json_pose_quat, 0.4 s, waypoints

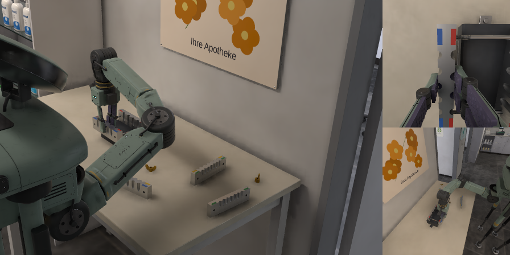R 618 385 85, 1 1 -100, 100 -1 1, 22. Base. Camera -220 -927 837, 62 65 -44, 74 -67 4
{"arm": {"position": [0.618, 0.385, 0.085], "rotation": [0.000, 0.710, 0.704, 0.004], "gripper": 0.022}, "base": [0.000, 0.000, 0.000]}

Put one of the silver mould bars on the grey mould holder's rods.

{"arm": {"position": [0.628, 0.384, 0.085], "rotation": [0.000, 0.713, 0.701, 0.001], "gripper": 0.000}}
